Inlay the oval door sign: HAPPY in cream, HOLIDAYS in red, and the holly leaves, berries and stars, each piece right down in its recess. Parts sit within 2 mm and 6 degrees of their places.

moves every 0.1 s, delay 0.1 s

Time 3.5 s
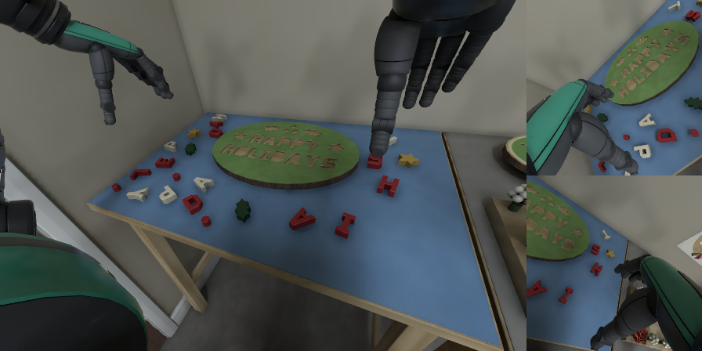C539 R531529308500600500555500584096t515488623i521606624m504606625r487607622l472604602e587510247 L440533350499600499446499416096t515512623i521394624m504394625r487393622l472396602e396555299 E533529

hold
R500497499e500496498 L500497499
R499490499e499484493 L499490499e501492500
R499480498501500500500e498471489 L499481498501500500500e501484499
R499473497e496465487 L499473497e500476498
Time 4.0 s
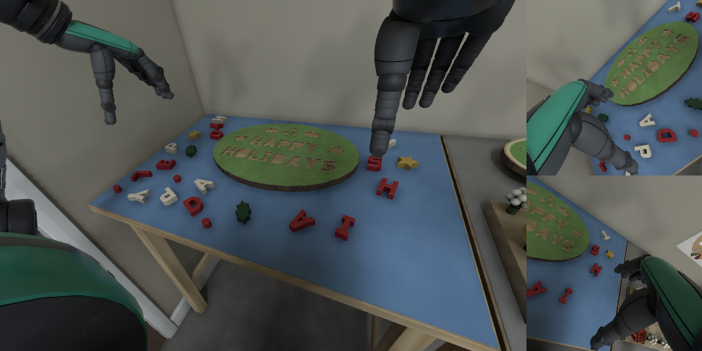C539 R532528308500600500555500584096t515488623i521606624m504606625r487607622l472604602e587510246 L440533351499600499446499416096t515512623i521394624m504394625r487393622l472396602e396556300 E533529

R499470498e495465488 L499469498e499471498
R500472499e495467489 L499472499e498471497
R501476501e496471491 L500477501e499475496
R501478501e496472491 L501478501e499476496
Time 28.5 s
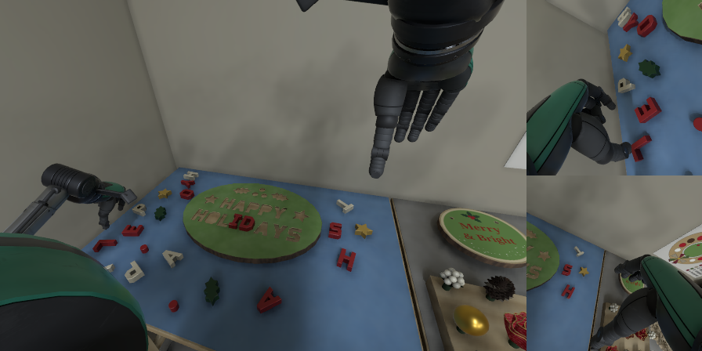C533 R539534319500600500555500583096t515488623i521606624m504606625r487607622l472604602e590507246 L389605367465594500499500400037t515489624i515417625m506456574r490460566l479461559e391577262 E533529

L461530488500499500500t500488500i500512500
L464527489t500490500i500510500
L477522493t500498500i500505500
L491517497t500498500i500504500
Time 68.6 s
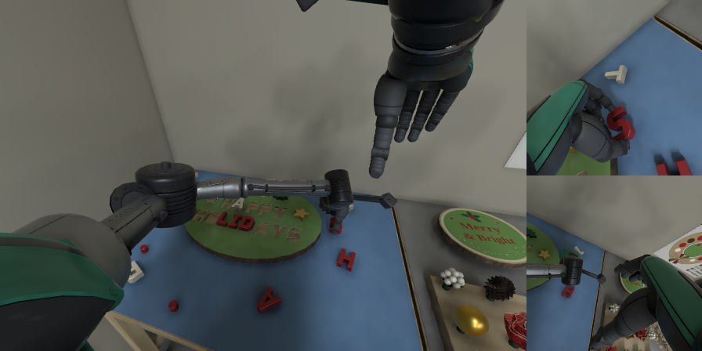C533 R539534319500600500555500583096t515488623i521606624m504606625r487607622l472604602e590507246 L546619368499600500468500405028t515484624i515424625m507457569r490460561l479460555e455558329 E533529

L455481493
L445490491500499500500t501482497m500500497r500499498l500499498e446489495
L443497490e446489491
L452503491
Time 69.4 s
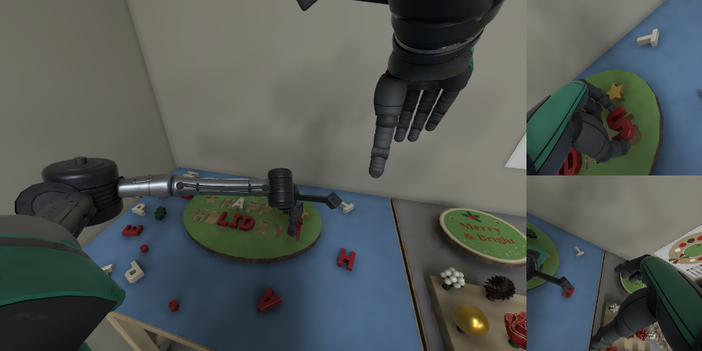C533 R539534319500600500555500583096t515488623i521606624m504606625r487607622l472604602e590507246 L516615363499600501469500405029t515484624i515424625m507456563r490458557l478459551e425552324 E533529

hold
hold
hold
L500503500499500501500
L500507501
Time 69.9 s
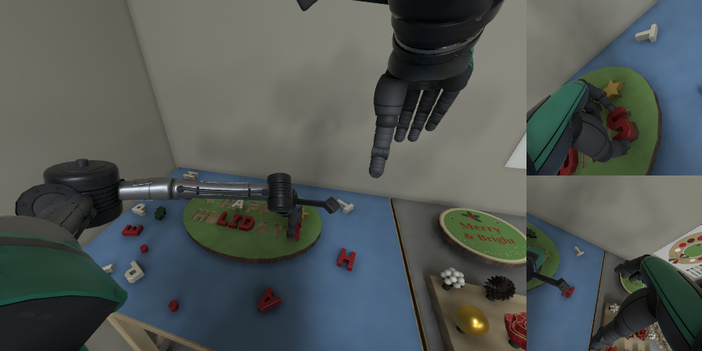C533 R539534319500600500555500583096t515488623i521606624m504606625r487607622l472604602e590507246 L515617362499600500469500405029t515484624i515424625m507455562r490458556l478459551e425553324 E533529

L500509501499500501500
L501508500
L501507500
L500507500
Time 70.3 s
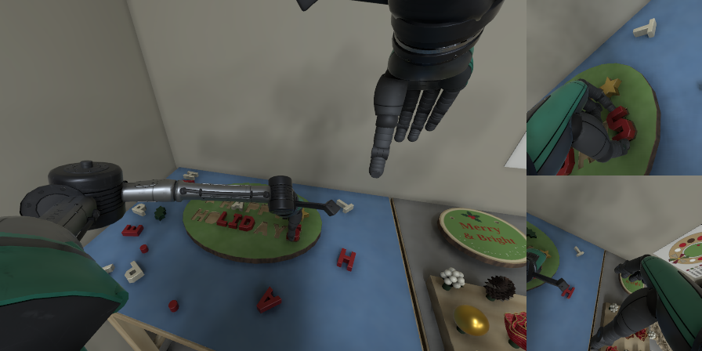C533 R539534319500600500555500583096t515488623i521606624m504606625r487607622l472604602e590507246 L515620363498600499469498405029t515484624i515424625m507455562r490458556l478459551e426554324 E533529

hold
hold
hold
Lt500486498i502513498
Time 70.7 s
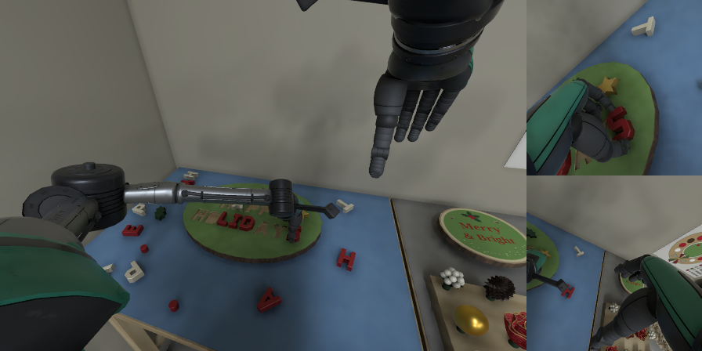C533 R539534319500600500555500583096t515488623i521606624m504606625r487607622l472604602e590507246 L516622363498600499469499405029t515484624i514424625m507455562r490458556l478459551e426555324 E533529

Lt500495500i501504500
Lt500501500i500499500
Lt500501500
Lt500501500i499498500
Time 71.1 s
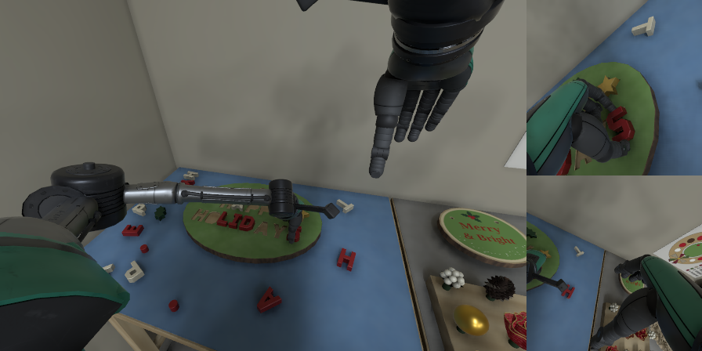C533 R539534319500600500555500583096t515488623i521606624m504606625r487607622l472604602e590507246 L516622363498600499469499405032t514486625i515424625m507455562r490458556l478459551e426555324 E533529

Lt501502500i500497500
Lt501504500i500493500m500501502r500501501l500501501
Li501492500m500501506r500503503l500501504
Lt500502500i500492500r500502506l500501503
Li501494500m500500506l501501506
L500499500m500500506r500500503
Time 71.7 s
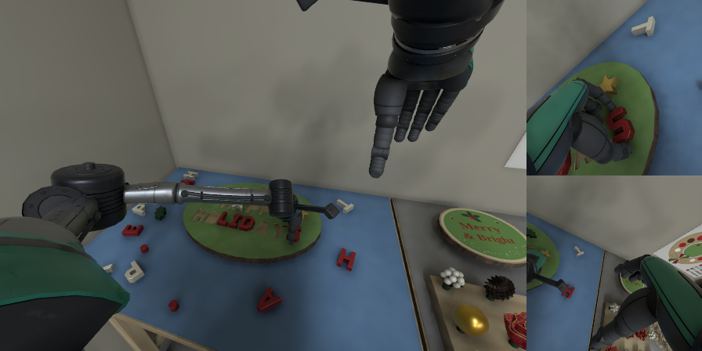C533 R539534319500600500555500583096t515488623i521606624m504606625r487607622l472604602e590507246 L516622363498600499469499405038t515490625i515417625m507456567r490460559l478460554e426555324 E533529

L500491500t500499500r500500502l501501504
L501481499i500499501m500500503r500500502l500500502
L507475495500501500500i499503501r500500502l500500501
L517477489500503500500i499504500m500500501r500500502
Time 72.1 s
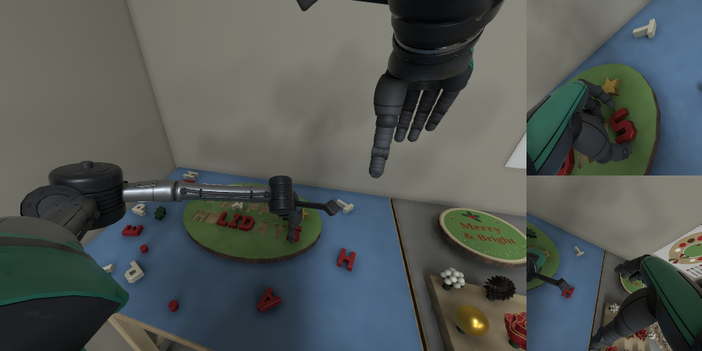C533 R539534319500600500555500583096t515488623i521606624m504606625r487607622l472604602e590507246 L516619363498600499469498405040t515489625i516413625m507456573r490460563l479461559e426554324 E533529

L532485479500507500500r500500502e521498508
L544493473500510499500e531502509
L549499469500511499500e536504509
L547502471501510499500
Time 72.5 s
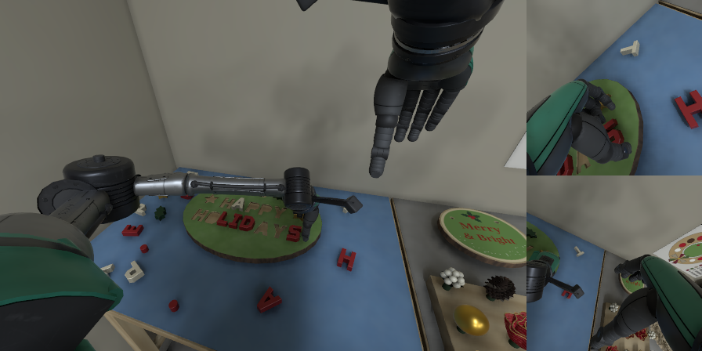C533 R539534319500600500555500583096t515488623i521606624m504606625r487607622l472604602e590507246 L527612356498600499461499408037t515489625i515417625m507456574r490460566l479461559e433553327 E533529

L535509478501507499500
L523515485500505499500
L510517493
L504514498
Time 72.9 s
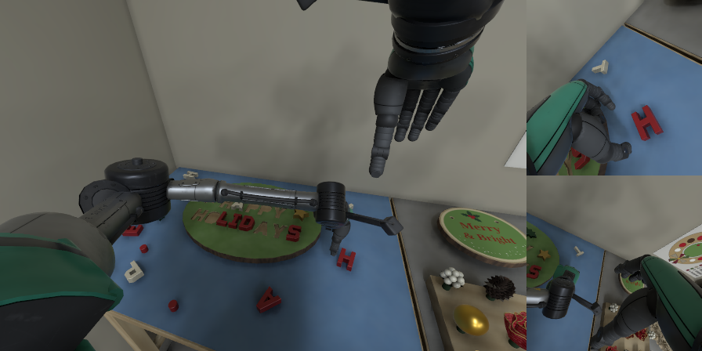C533 R539534319500600500555500583096t515488623i521606624m504606625r487607622l472604602e590507246 L542616346499600500452500412037t515489625i515417625m507456574r490460566l479461559e444556329 E533529

L500509499
hold
hold
hold
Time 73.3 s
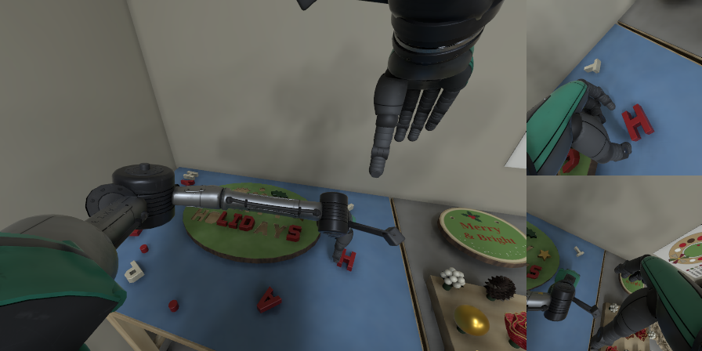C533 R539534319500600500555500583096t515488623i521606624m504606625r487607622l472604602e590507246 L543619345500600500451500413037t515489625i515417625m507456574r490460566l479461559e446558328 E533529

L503504498t500504500i500496500
L506509496500501501500
L505512496
L502512499
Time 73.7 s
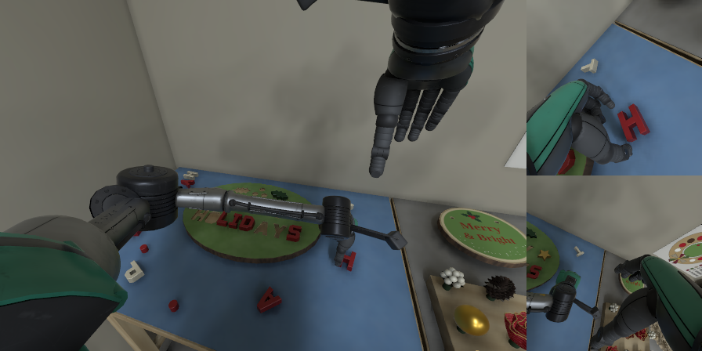C533 R539534319500600500555500583096t515488623i521606624m504606625r487607622l472604602e590507246 L544622345499600500450499413042t515492625i515414625m507456574r490460566l479461559e447559328 E533529

L500510500
L500507500
hold
L500501500
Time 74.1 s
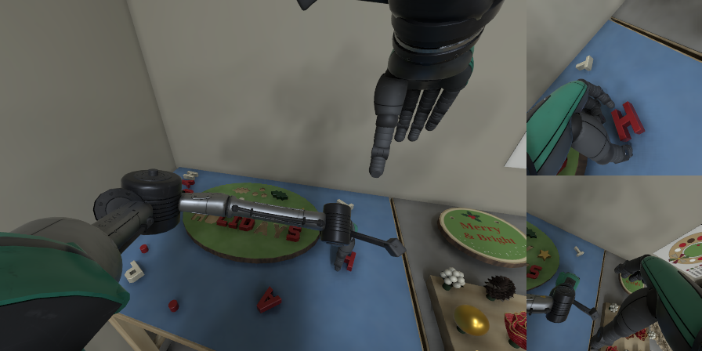C533 R539534319500600500555500583096t515488623i521606624m504606625r487607622l472604602e590507246 L544625344499600500450499413043t515493625i515414625m507456574r490460566l479461559e448561328 E533529

L500500500
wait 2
Lt500496500i500505500
hold
Lt500496500i500505500
Lt500497500i500505500
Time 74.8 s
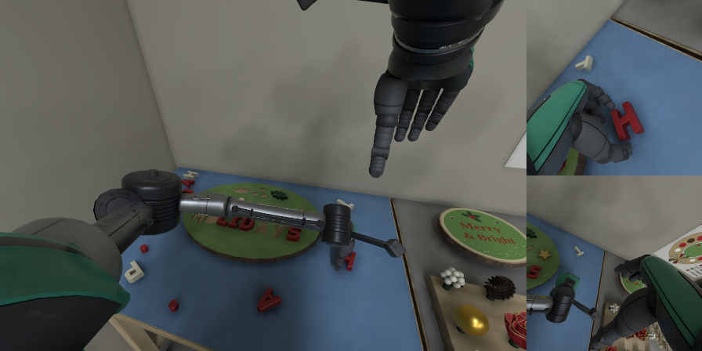C533 R539534319500600500555500583096t515488623i521606624m504606625r487607622l472604602e590507246 L544626344499600500450499413039t515490625i515417625m507456574r490460566l479461559e448561328 E533529

Lt500497500i500505500
Lt500497500i500505500
Lt500497500i500505500
Lt500496500i500505500
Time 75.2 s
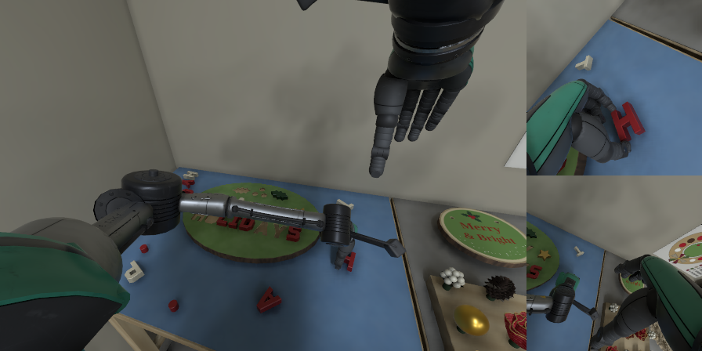C533 R539534319500600500555500583096t515488623i521606624m504606625r487607622l472604602e590507246 L544626344499600500450499413032t515487625i515423625m507456574r490460566l479461559e448561328 E533529

L500494500i501504500
L500484500t501490499i502509499m500500498r500499498l500500498
L495474502t501483498i502516497m500500497r500500497e493487503
L487471505500499500500t502483497i502517496m500500497r500500497l501500497e485484503
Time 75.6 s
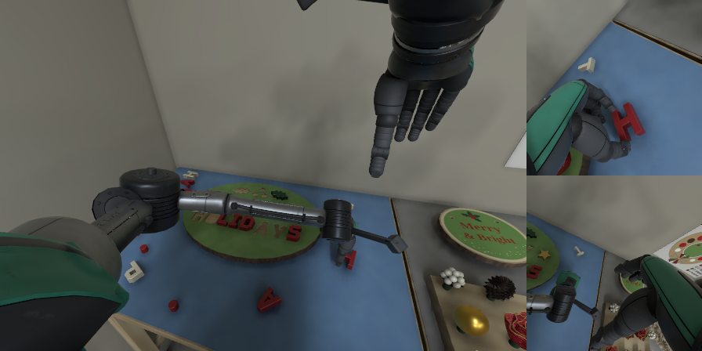C533 R539534319500600500555500583096t515488623i521606624m504606625r487607622l472604602e590507246 L544622345499600500450499413030t515485625i515425626m507456573r490460565l479461558e448560328 E533529

L472474511500498500500t502481497i502519496m500500497r500500497e471484500
L455481517500497500500m500500497r500500497l501499498e456486495
L442488523500497500500m500500497r500500497l500500498e446487489
L438494524500497500500m500500497r500500497l500500498e445486485
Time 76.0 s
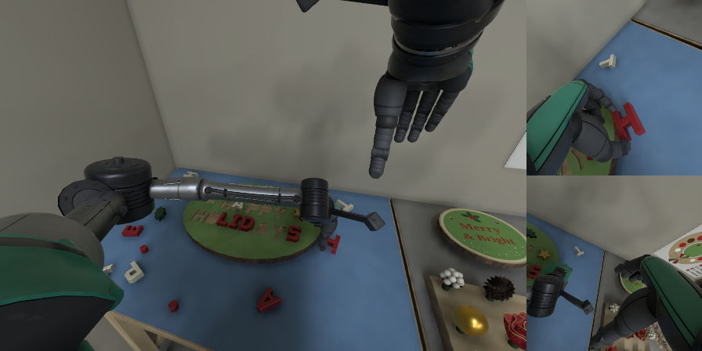C533 R539534319500600500555500583096t515488623i521606624m504606625r487607622l472604602e590507246 L531613350499600500453500412029t515485625i516426625m507456569r490460561l479460555e437554328 E533529

L438496524500497500500
L440496524500497500500m500500497r500499497l500499498
L440496525499497500500
L439497525499496501500m500500497l500499498
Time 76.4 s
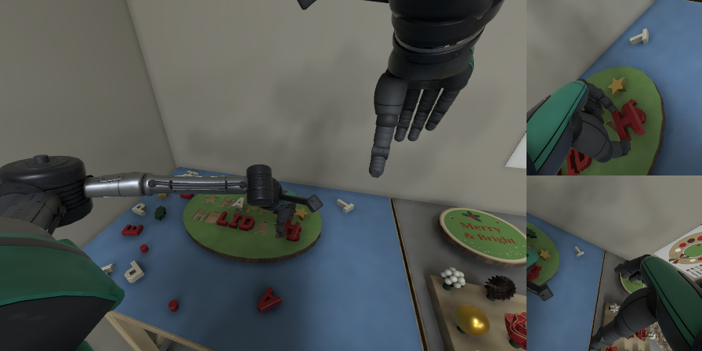C533 R539534319500600500555500583096t515488623i521606624m504606625r487607622l472604602e590507246 L506611360499600500456500410029t515485625i516426625m507456566r490460558l479460553e415548320 E533529

L439498524500496501500
L439500524500496500500m500499498r499499499l500499499
L439502525500497500500
L439503525500497500500
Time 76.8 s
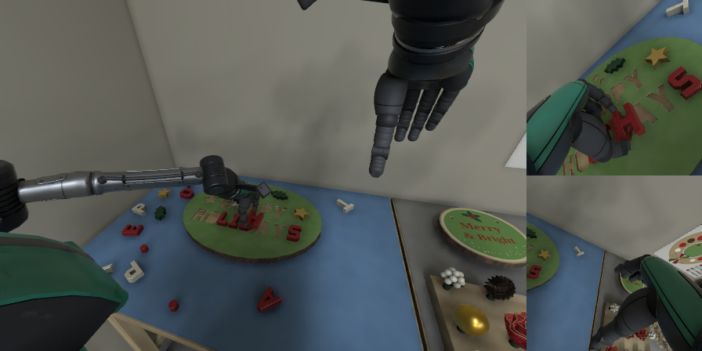C533 R539534319500600500555500583096t515488623i521606624m504606625r487607622l472604602e590507246 L482610370499600500461499408030t515485625i516426625m507455563r490459557l478459551e400543309 E533529

L440503525500496500500r500498499
L439503524500496500500
L441503524500497500500
L443503523501497501500
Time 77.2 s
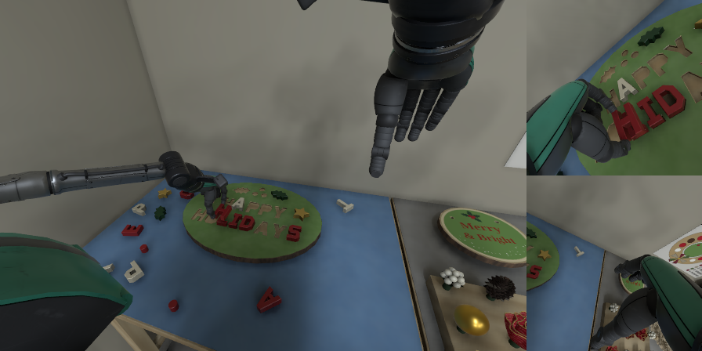C533 R539534319500600500555500583096t515488623i521606624m504606625r487607622l472604602e590507246 L457612380499600500466499406030t515485625i516426625m507455563r490457556l478458551e392538300 E533529

L452504519501497501500
L465505513
L481508507500499500500
L492511503
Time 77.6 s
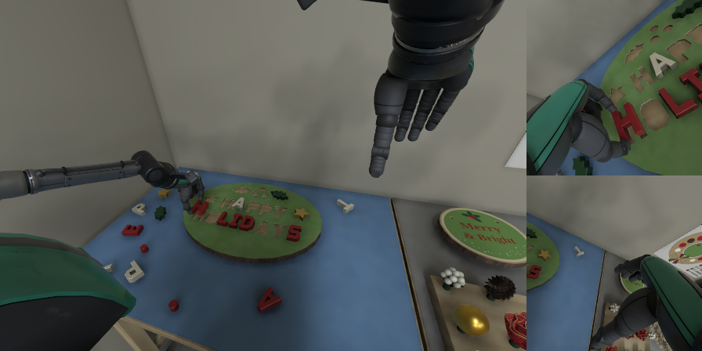C533 R539534319500600500555500583096t515488623i521606624m504606625r487607622l472604602e590507246 L440614386499600500468499405030t515485625i516426625m507455562r490457556l478458551e390536296 E533529

L498510501
hold
L501501500
hold
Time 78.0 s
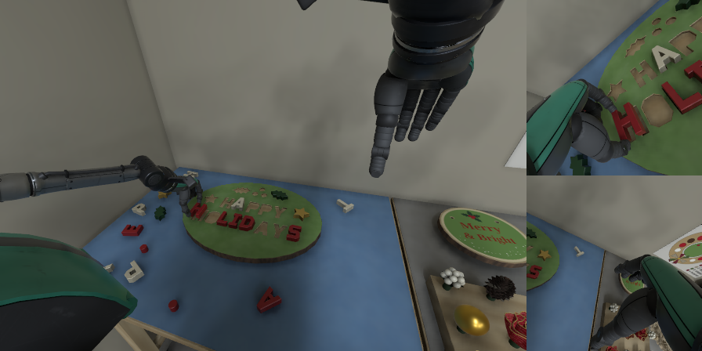C533 R539534319500600500555500583096t515488623i521606624m504606625r487607622l472604602e590507246 L438617387499600500469500405030t515485625i516426625m507455562r490457556l478458551e390537297 E533529

hold
L500504501499500498500
L499507503498500496500
L499509503
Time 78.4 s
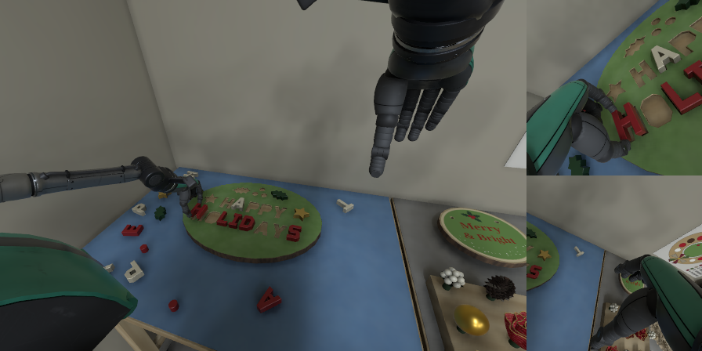C533 R539534319500600500555500583096t515488623i521606624m504606625r487607622l472604602e590507246 L439618387500600499469499405030t515485625i516426625m507455562r490457556l478458551e391537297 E533529

L499507502
L500507500
L500506499
L500505499
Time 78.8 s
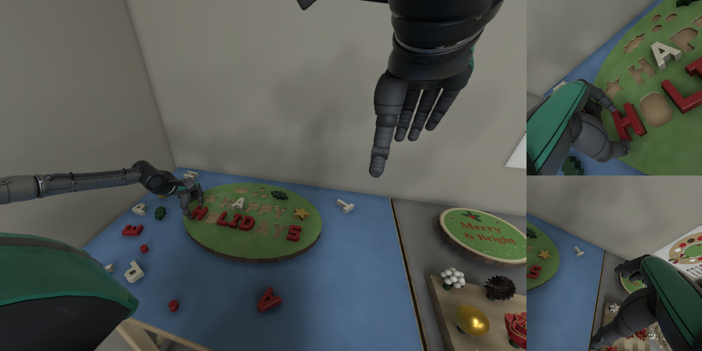C533 R539534319500600500555500583096t515488623i521606624m504606625r487607622l472604602e590507246 L439621388502600498469499405030t515485625i516426625m507455562r490457556l478458551e391538298 E533529

L500502500
hold
Lt503481497i501518496
hold
Lt501490499i500509499
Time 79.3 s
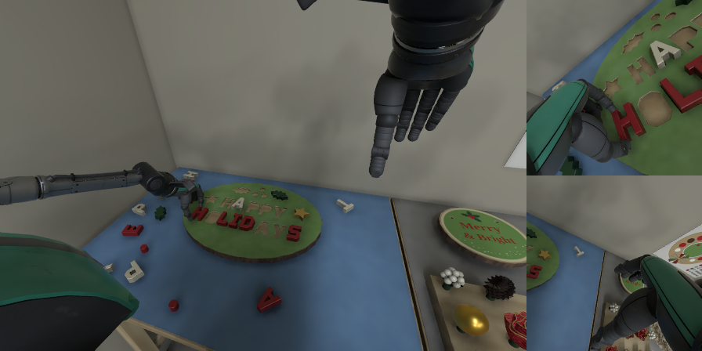C533 R539534319500600500555500583096t515488623i521606624m504606625r487607622l472604602e590507246 L439622388502600498469499405030t515485625i515426625m507455562r490457556l478458551e392538299 E533529

L500501500t499500500i501500500
Lt499501500i501499500
Lt500501500i501499500
Lt500502500i501498500
Lt500502500i500497500
Lt500504500i500492500m500501504r500502504l501502502
Lt500503500i500491500m500502507r500501503l501502503
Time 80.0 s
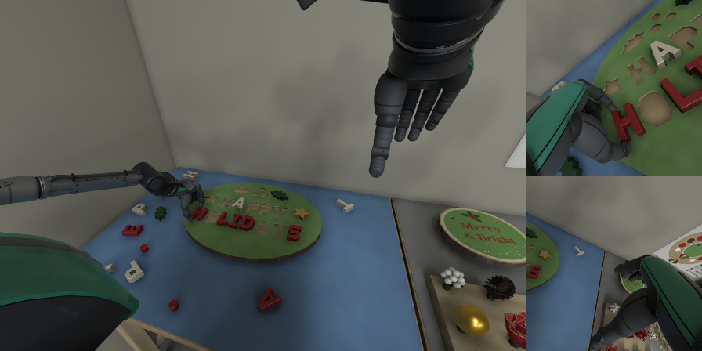C533 R539534319500600500555500583096t515488623i521606624m504606625r487607622l472604602e590507246 L439622388502600498469499405034t515488625i516424625m507455562r490457556l478458551e392538299 E533529

Lt500500499i500491500m500501508r500502507l500502506
Lt500499500i499494500m500500506l500501505
L500494500m500500505r500500504
L500484500i499498500r500500502
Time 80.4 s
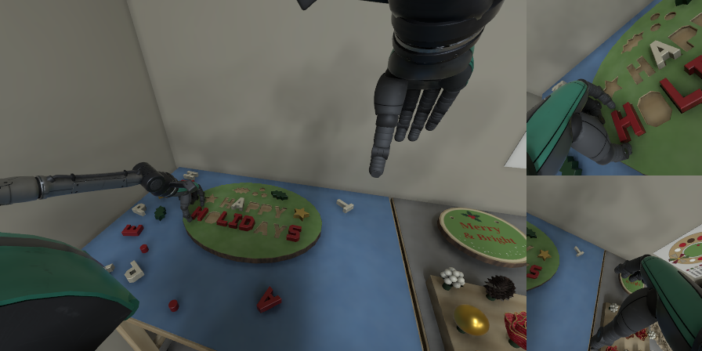C533 R539534319500600500555500583096t515488623i521606624m504606625r487607622l472604602e590507246 L439622388502600498469499405039t515490624i515415625m507456571r490459562l478461557e392538299 E533529

L496477497500501500500i500502500r500500502l501500502
L490477490500502500500i500504500e489494483
L479481480500503500500
L467489469500505500500r500501501
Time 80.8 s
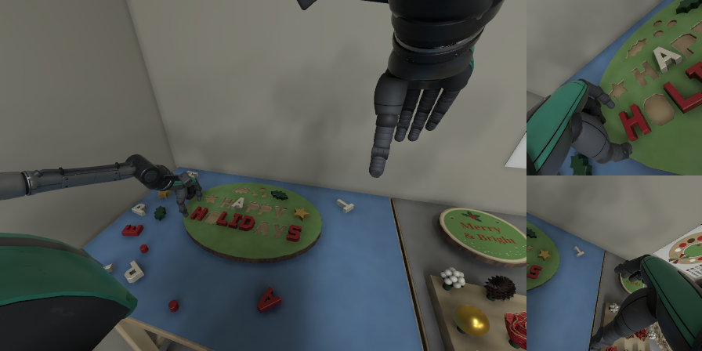C533 R539534319500600500555500583096t515488623i521606624m504606625r487607622l472604602e590507246 L437615386502600498468499405039t515490625i515415625m507457574r490459565l479461559e389536295 E533529

L457497460500506501500
L454499458501506501500
L455501458500506501500e488491454
L457502460500506501500
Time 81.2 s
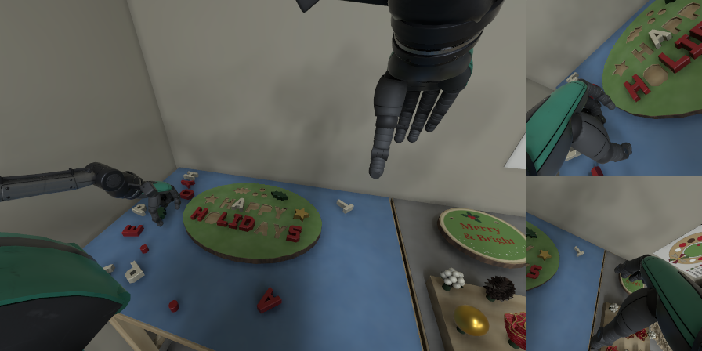C533 R539534319500600500555500583096t515488623i521606624m504606625r487607622l472604602e590507246 L422612372501600499461500408038t515490625i515417625m507457574r490460566l479461560e383530279 E533529

L464507467500505501500
L473512477500504501500
L485516487
L493516494
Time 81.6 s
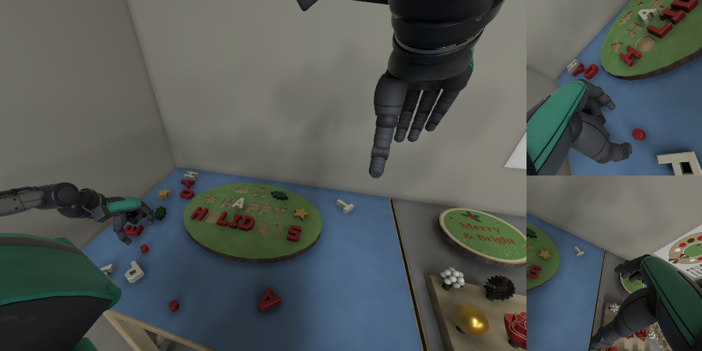C533 R539534319500600500555500583096t515488623i521606624m504606625r487607622l472604602e590507246 L407615359499600500455500411038t515490625i515417625m507457574r490460566l479461560e380530264 E533529

L498512499
hold
L501501500
hold
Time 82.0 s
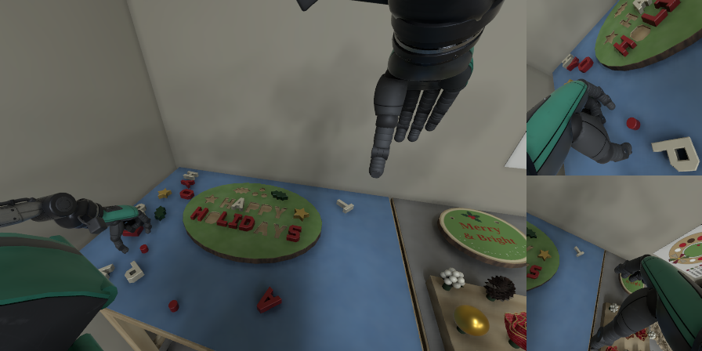C533 R539534319500600500555500583096t515488623i521606624m504606625r487607622l472604602e590507246 L405619357499600500454499411038t515490625i515417625m507457574r490460566l479461560e380531264 E533529

hold
L506504497t500499500i500503500
L511508495500501500500t500493500i500509500
L509511495t500489500i500512500
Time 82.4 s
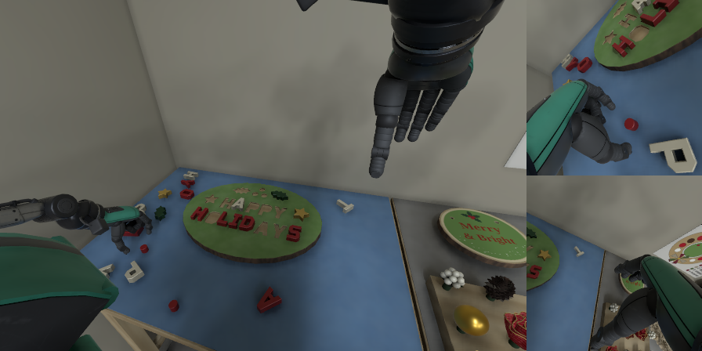C533 R539534319500600500555500583096t515488623i521606624m504606625r487607622l472604602e590507246 L407621357499600499454499411037t515489625i515419625m507457574r490460566l479461560e380531265 E533529

L503511498t500490500i500505500
L500510500t500497500i500504500
L500507500t500497500
L500503500t500498499i501506499
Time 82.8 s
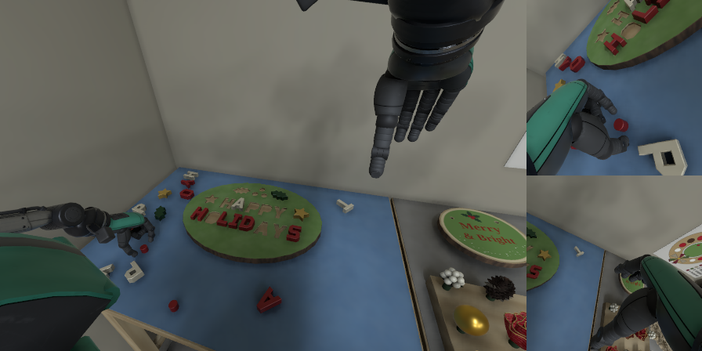C533 R539534319500600500555500583096t515488623i521606624m504606625r487607622l472604602e590507246 L408625356499600499453499412023t515480625i515427625m507457574r490460566l479461560e380531266 E533529

L500501500t500498500i500501500
Lt500495499i500505499
Lt501490498i501509498m500500497r500500498l500500498
Lt500501500i500499500m499500500r500499500l499500500
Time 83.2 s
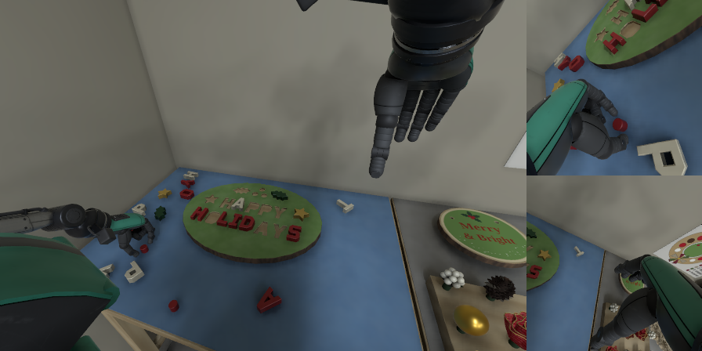C533 R539534319500600500555500583096t515488623i521606624m504606625r487607622l472604602e590507246 L408625356499600500453499412016t515476624i515432625m507457574r490460566l479461560e380532267 E533529

Lt500498501i500501501l500500501
Lr500500501l500500501
Lt500496500
Lt500495500i500504500
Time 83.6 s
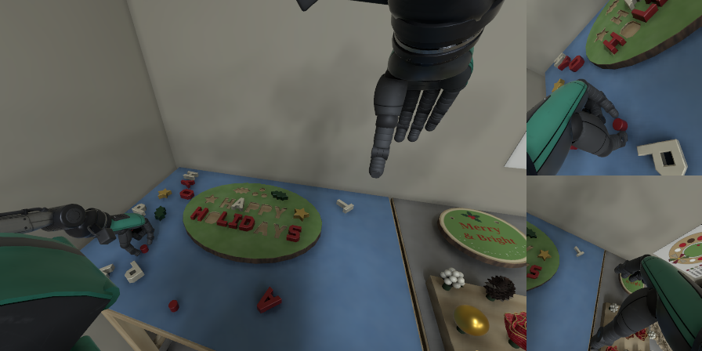C533 R539534319500600500555500583096t515488623i521606624m504606625r487607622l472604602e590507246 L408625356499600500453499412012t515472625i515434625m506457574r490460566l479461560e380532267 E533529

Lt500495500i500505500
hold
Li500501500
Lt500496499i500504499
Lt500493498i501507498m500500497r500500497l501500497
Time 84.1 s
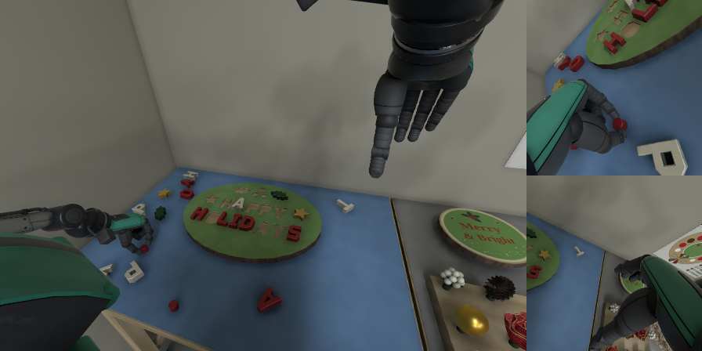C533 R539534319500600500555500583096t515488623i521606624m504606625r487607622l472604602e590507246 L408625356499600500453499412007t515469625i515437626m506457574r490460566l478461560e380532267 E533529

hold
L500494500t500493498i501508498m500500497r500500497
L500484500i501508498m500500497r500500497l501500497
L505475503m500500497
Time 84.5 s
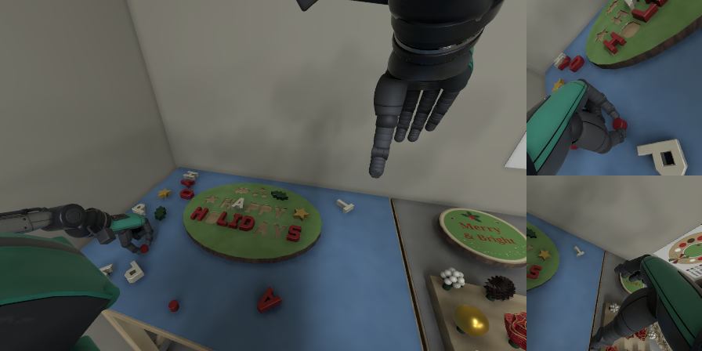C533 R539534319500600500555500583096t515488623i521606624m504606625r487607622l472604602e590507246 L408625356499600500453499412005t515468624i516438625m506457571r490460563l479461557e380532267 E533529

L512471508500499500500t501492498m500500497r500500497
L526474518m500500497r500499497l500499498
L541482530500498500500e505498531
L552490538500497500500m500499498e508506543
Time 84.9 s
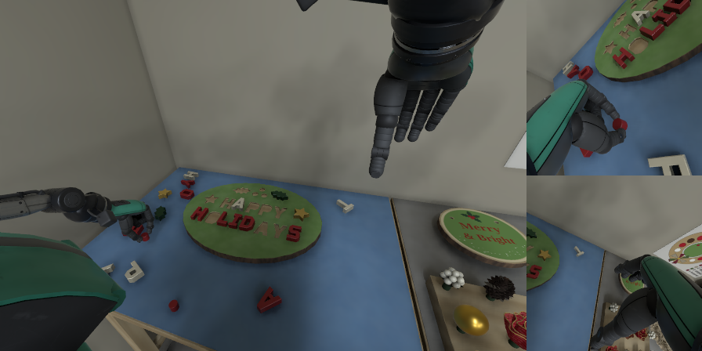C533 R539534319500600500555500583096t515488623i521606624m504606625r487607622l472604602e590507247 L413614360499600500454500411006t515468624i516438625m506456567r490460560l479461554e381528267 E533529

L555494541500496500500e511512547
L555496540500496500500m500499498r499499499l500499499e515516548
L555495540
L555496539500497500500
